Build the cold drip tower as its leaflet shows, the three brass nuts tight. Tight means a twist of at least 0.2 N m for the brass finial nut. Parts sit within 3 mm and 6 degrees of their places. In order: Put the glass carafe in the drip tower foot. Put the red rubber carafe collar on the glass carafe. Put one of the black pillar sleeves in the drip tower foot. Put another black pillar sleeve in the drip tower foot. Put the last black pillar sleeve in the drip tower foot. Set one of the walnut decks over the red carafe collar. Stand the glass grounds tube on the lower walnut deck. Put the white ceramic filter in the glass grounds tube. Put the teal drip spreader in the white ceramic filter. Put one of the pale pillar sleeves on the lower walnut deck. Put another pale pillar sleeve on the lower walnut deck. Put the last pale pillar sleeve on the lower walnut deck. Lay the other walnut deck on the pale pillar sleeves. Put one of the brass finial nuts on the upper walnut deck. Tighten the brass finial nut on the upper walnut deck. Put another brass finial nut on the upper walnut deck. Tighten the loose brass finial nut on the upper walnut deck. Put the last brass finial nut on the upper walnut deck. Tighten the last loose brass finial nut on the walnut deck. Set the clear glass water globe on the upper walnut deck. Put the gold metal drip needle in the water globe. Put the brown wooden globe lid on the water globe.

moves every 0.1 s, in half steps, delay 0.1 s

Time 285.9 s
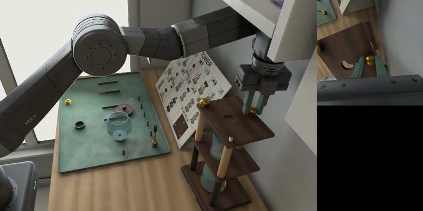C539 R564610380500600500599500485024e472561373

R496498502500568500511
R496498502500526500500
hold
hold
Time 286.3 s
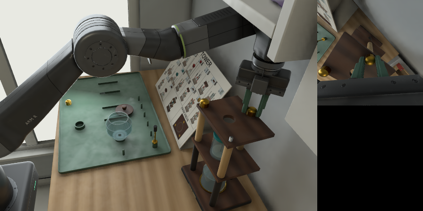C539 R563610381500600500590500455035e472561374

hold
R497500499502490499500
R497500499500450500500
R497498499500408500500
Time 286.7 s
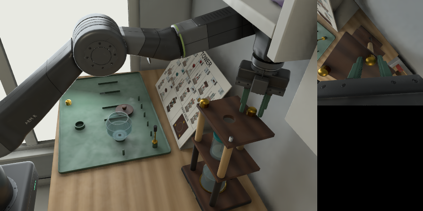C539 R563610381500600500593500462035e472561373

R498498501500388500500
R497498499500382500500
R497498499500382500500
R497498499500382500500
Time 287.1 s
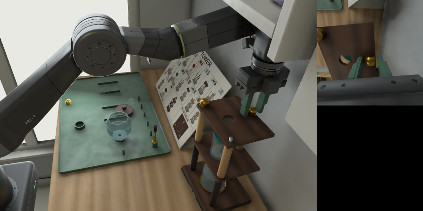C539 R564610381500600500585500553035e472561373

R497498499498382501500
R496498500498384501500
R496500502500384500500
R497498499500382500500
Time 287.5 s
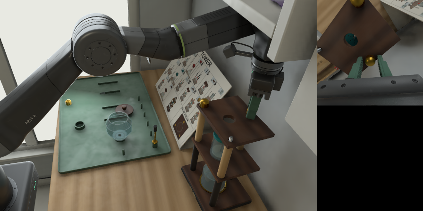C539 R564610381500600499513501599035e471560373

R497498499498382501500
R497498499498384501500
R497500499501384502500
R497498499501382502500
